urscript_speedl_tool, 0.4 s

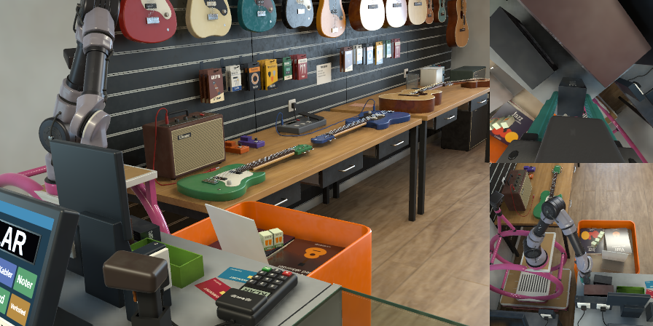R -416 498 1389, 0 100 0, -100 0 -3, 49. Camera 1540, -1 27 96, 100 6 0

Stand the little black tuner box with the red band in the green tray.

speedl(in_tool([0.001, -0.002, -0.039, 0.00, -0.01, -0.02]), a=5)
rq_move(117)
